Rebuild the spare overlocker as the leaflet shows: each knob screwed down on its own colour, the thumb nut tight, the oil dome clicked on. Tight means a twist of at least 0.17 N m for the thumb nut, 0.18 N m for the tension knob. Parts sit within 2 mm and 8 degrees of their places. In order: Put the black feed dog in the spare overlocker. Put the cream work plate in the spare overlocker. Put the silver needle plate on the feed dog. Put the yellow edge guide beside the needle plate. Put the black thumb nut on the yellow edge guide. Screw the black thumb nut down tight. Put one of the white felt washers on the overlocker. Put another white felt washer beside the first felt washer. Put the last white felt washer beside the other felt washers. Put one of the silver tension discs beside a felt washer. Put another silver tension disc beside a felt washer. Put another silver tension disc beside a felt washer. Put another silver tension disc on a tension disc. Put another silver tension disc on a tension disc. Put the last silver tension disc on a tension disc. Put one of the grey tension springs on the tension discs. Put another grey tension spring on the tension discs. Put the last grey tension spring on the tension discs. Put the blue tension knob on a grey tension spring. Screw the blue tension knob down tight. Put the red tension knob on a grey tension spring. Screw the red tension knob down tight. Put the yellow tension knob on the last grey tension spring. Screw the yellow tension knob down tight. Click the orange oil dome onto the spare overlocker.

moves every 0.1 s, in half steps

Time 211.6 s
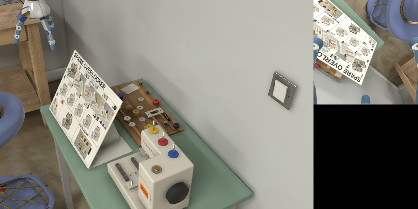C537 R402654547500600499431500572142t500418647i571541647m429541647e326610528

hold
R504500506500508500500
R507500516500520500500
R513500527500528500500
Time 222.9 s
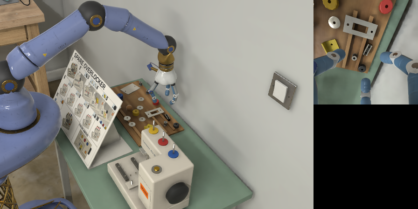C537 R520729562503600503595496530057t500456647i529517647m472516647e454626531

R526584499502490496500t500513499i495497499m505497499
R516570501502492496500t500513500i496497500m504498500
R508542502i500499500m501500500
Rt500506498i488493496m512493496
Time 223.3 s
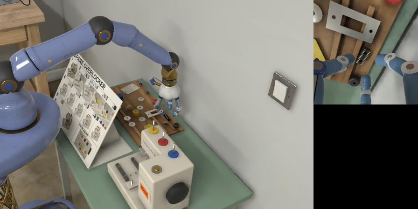C537 R524744562504600504594495535037t500472647i523513647m478513647e459637531

Rt500502500i499499500m501499500
Rt500505498i495498498m505497498
Rt500513496i488493494m512493494
Rt500499500i501501500m499501500
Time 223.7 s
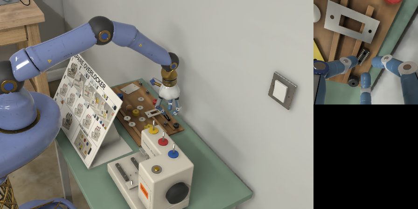C537 R524744562505600504593494535020t500479644i515508644m485508644e459637531

R500506500t500496502i506504503m493504503
R504520500t500494503
R506524500i505503502
R504520500
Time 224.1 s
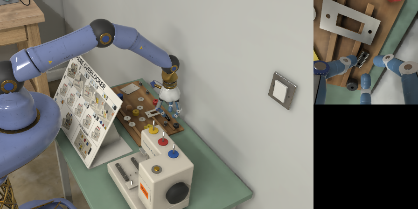C537 R525747562505600504594494535032t500476646i520512646m479512646e460640532

R506512502
R510506504
R514502507
R518504507
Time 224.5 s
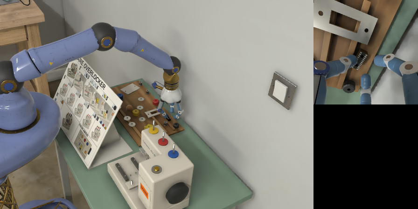C537 R527749563505600504594494535033t500475647i521512647m479512647e461644532

R518504507
R518500507
R512500506
R502500502
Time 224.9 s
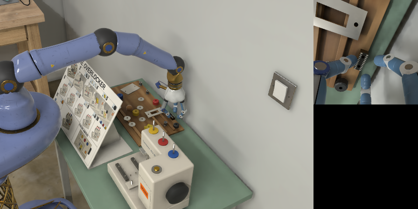C537 R530749565505600504594494535033t500476647i521512647m479512647e462649532

R494502500
hold
hold
hold
hold
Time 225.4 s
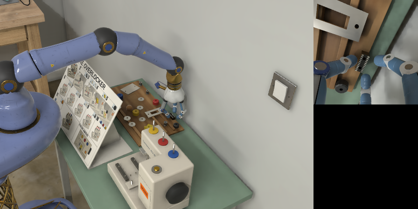C537 R529750565505600504593494535033t500476647i521512647m479512647e461648532

R498500500498492502500
R498500500498484502500
R498500500498482502500
R496502500498484502500
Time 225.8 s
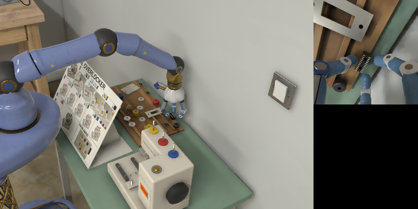C537 R529750565503600503590496544033t500476647i521512647m479512647e462649532

R498506502500490500500
R500508502
R500506500
hold
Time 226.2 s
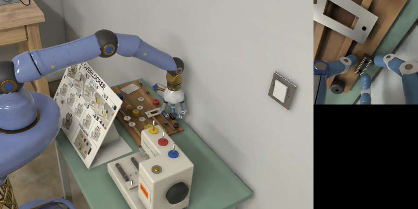C537 R528751565503600503588496548033t500476646i521512647m479512647e462650532

Rt500502500i498499500m502498500
Rt500505500i496497500m504497500
Rm505497500
Rt500505500i496497500m505498500
Rt500505500i496498500m505498500
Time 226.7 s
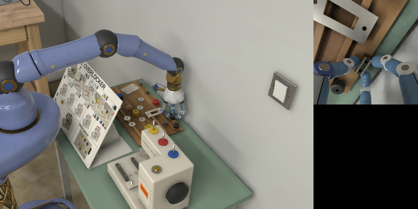C537 R528751565503600503588496547022t500481647i517509647m484510647e462650532

Rt500502500i496498500m505497500
Rt500499500i499500500m505497500
Ri501500500m505496500
R500500500t500503499i497498498m502498498
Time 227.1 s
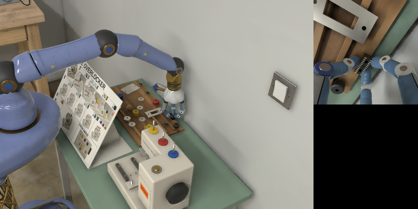C537 R529751565503600503588496547018t500481647i515509647m488508648e462650532

R500494500t500504499i495497498m503497498
R500486500i496497499m501498498
R500478500i498497500
R498474498i500498500m501497499
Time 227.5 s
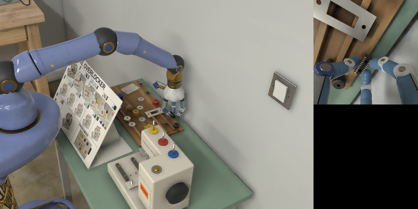C537 R529748565503600503588496547016t500481647i512508647m488508646e462648532

R498474498
R500478500
R500488500
Rt500504498i500497499
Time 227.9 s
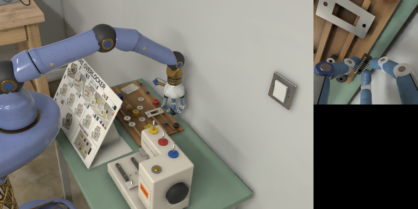C537 R528744565503600503588496547016t500481647i513508647m488508647e461644532

hold
hold
R493486480500488500500
R484474457500476502500
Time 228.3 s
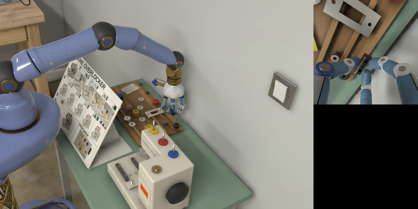C537 R527742562503600504585496553016t500481647i513508646m489508647e461642530

R476462443500468502500
R474456439500466502500
R470454437498464502500
R470454435498464502500
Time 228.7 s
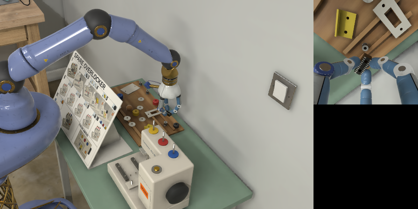C537 R521733548502600504568496573016t500481647i513508646m489508647e458627521

R471456433500464504500
R473456429500464504500
R473454429498464502500
R471452433498464502500
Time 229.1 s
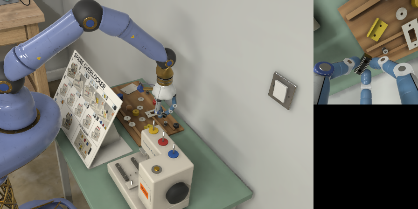C537 R514723533500600504545497589016t500481647i513508646m489508647e453614509

R471452433498464504500
R469452431500464504500
R467450429500464504500
R467452431498466502500
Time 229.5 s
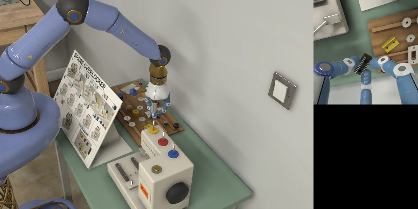C537 R507712518498600503520498598016t500481647i513508646m489508647e446604499

R467454429498464502500
R465458429498464504500
R461464430498468504500
R458468436498470502500
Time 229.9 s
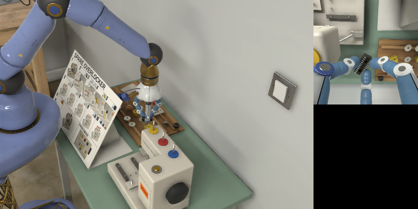C537 R498704503496600501494499600016t500481647i513508646m489508647e436596490

R464478449498468502500
R468490459498468502500
R461502461500472502500
R450512456500476502500
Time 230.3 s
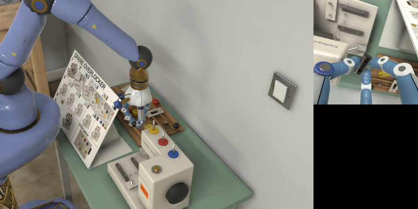C537 R490703493496600500471499596016t500481647i513508646m489508647e429592486

R454532444498474502500
R466554437498468502500
R479570433498466502500
R486580435496468500500
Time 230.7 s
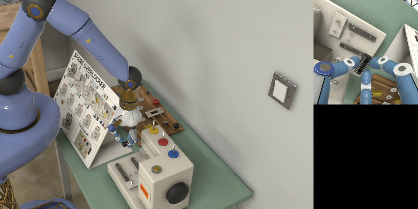C537 R482715479495600497449500586016t500481647i513508646m489508647e429593480

R500586444496480500500
R516586453498492500500
R521576469498504500500
R519562485498512498500
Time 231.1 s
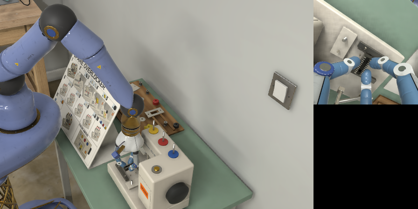C537 R485733470494600496446500584016t500481647i513508646m489508647e440604473

R512534494
R504510500
hold
hold
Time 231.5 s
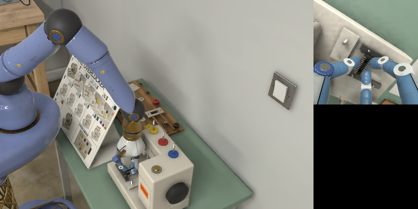C537 R486736470495600496448501586016t500481647i513508646m489508647e444607473

hold
hold
R504502502498502498500
R508504504
R510506506500502498500
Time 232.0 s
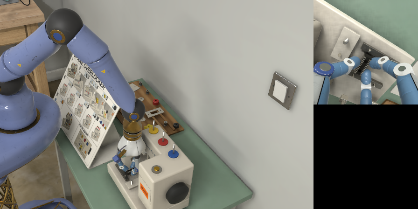C537 R487737470496600495449502586016t500481647i513508646m489508647e444607474

R510506506500502498500
R506504504
R502504502
hold
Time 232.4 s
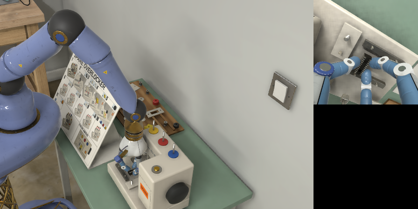C537 R488738471497600495450502586016t500481647i513508646m489508646e445608474

R500502500
hold
hold
R500500498498500502500
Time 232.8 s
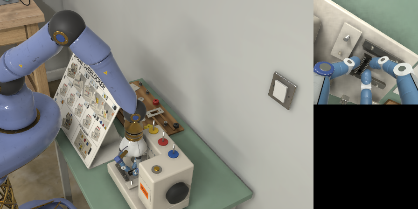C537 R488738471497600495450503586016t500481647i513508646m489508646e445608474

R500502496498500504500
R500508498
R500510498
R500508498
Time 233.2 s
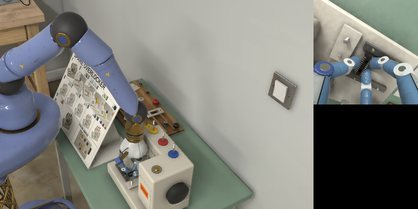C537 R488740471495600495450502586015t500481647i513508646m489508646e447609474

R500506498i500498500m500498499
Rt500501500i500499500m500499500
Rt500499500i501500500m499500500
Rt500498500m499500500
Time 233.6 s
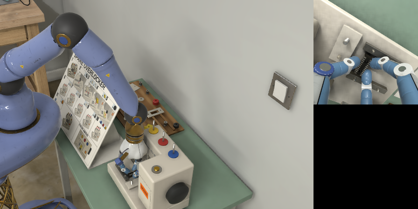C537 R488740470495600495450502586017t500480647i513509646m488509647e447610474

Rt500498500i503501500m498500500
Rt500497500m498501500
Rt500499500i503501500m498501500
Rt500501500i502500500m498500500
Ri501500500
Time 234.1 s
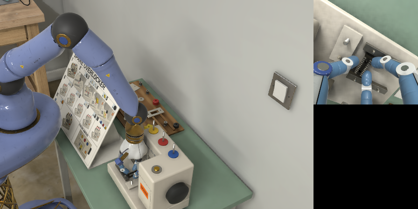C537 R488740470495600494450502586022t500479647i516510646m486510647e447610474

hold
hold
R498478500500498500500
R496460500500494500500
R492460500500484500500
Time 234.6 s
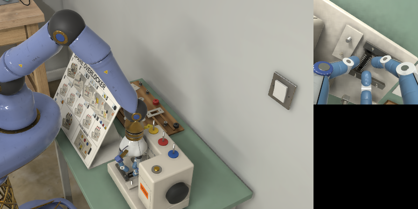C537 R488736470496600494448503585021t500480647i516510646m486509647e444607474

R488466502500476500500t500498500i502501500m497502500
R482456507500476500500t500493500i508504500m491505500
R473440515500484500500t500488500i512507500m486507500
R471424527500504500500t500484500i515508500m484508500
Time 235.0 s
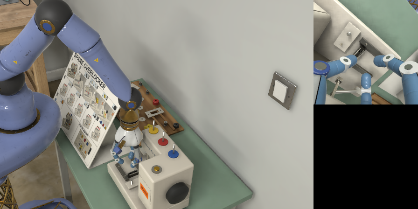C537 R484726472497600493435503576036t500473647i522513646m478513647e436599475

R475412535500522500500t500483500i516509500m483509500
R480402543500528500500t500487500i512507500
R486400552500528500500
R492406558500526500500
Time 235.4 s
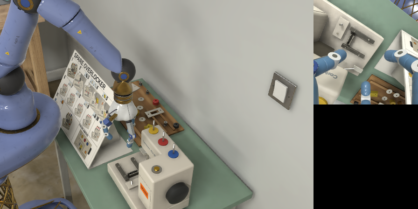C537 R479705481498600493450505586071t500456647i537522646m462522647e421588484

R498412566500528500500
R495420570500528500500
R495428576502528500500
R499442586502528500500
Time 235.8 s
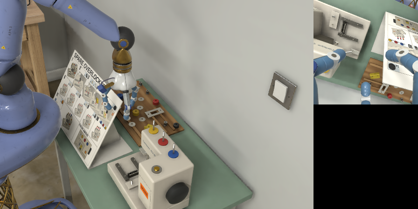C537 R478687496498600493468506595073t500455647i538523646m462522646e410583492

R502456594500528502500
R502478604500530502500
R500498608500530500500
R498516606500526498500
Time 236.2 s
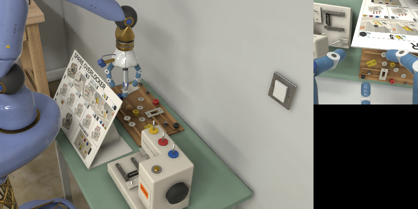C537 R479682519496600493490507599073t500455647i538523646m462522646e412584497

R494530606500524498500
R492540600500524500500e549520524
R492546596500524500500
R495548592502522498500
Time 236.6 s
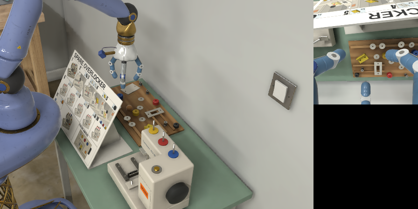C537 R477690541495600492509508599073t500455647i538523646m462522646e423588503

R493548592502522498500
R493548590500522498500
R493550586500522498500
R497552586500522498500
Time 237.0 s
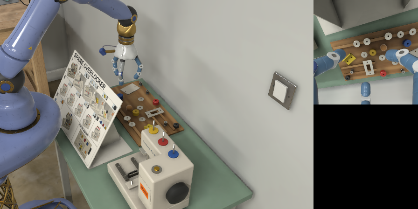C537 R476701561495600492525509596073t500455647i538523646m462522646e433596515

R499554588500520498500
R499556590500520498500
R497560590502522498500
R495560588502522498500
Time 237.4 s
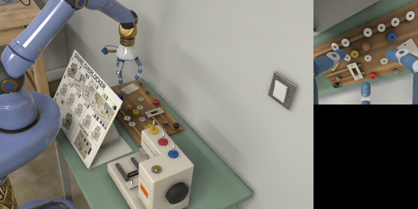C537 R476714581494599492541510591073t500455647i538523646m462522646e440608530

R493560584500522498500
R495564582500524498500
R497566580500524498500
R499570574500524498500
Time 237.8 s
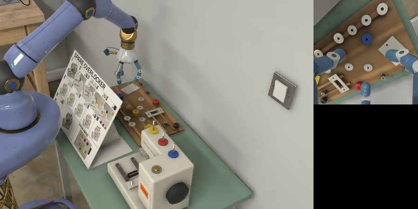C537 R474728599493599492557511582073t500455647i538523646m462522646e442623545

R498574566502524498500
R498574550502522498500
R501566532500516498500
R501538514
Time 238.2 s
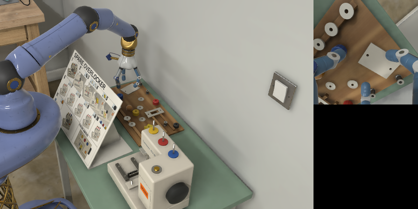C537 R474743611492599492569512572073t500455647i538523646m462522646e442640555

R502512502502502500500
hold
hold
hold
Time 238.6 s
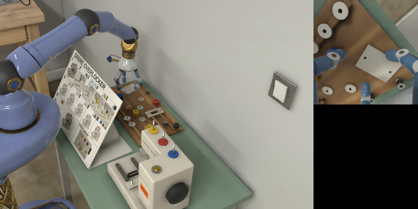C537 R474745611492599493569511571073t500455647i538523646m462522646e443642556

hold
R502498500
R502498500
R502498500
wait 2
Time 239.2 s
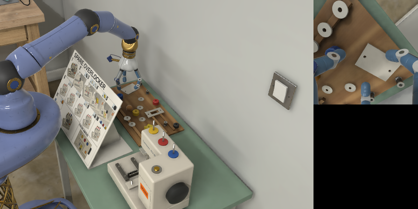C537 R474745611492599493569511571073t500455647i538523646m462522646e443642556

hold
R498512500
R498522502
R500524502
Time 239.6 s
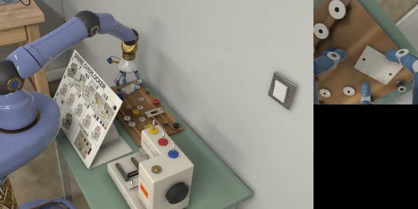C537 R474748612492599493569511571073t500455647i538523646m462522646e443643556

R500520500
R500514500
R500510500
hold
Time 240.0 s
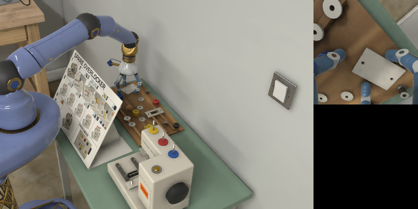C537 R474751612492599493569511571073t500455647i538522646m462522646e443646557

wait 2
Rt500506499i496497500m505497500
Rt500512499i491494500m510495500
Rt500512500i490494500m510494500
Rt500511500i490494500m510494500
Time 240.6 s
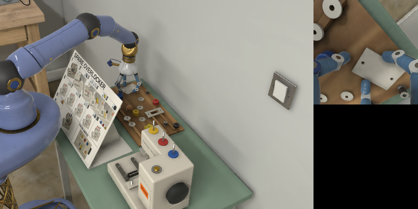C537 R474751612492599493569511571056t500465646i532518646m468518647e443646557

Rt500511500i501501500m499501500
Rt500512500
Rt500511500
Rt500503500i498499500m502499500
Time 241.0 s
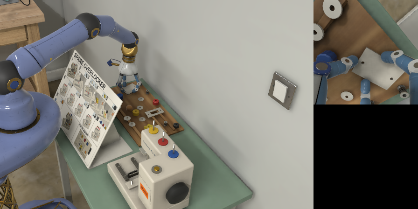C537 R474751612492599493569511571047t500479646i532518646m468518646e443646557

Rt500501499i492495499m509495499
Rt500502498i489494498m511494498
Rt500503498i489494497m512494497
Rt500503498i488495497m512495497
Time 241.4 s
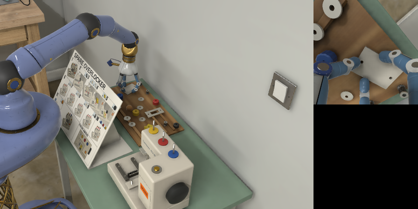C537 R474751612492599493569511571041t500482645i531514646m469514647e443646557

Rt500502499i487496497m513496497
hold
hold
hold
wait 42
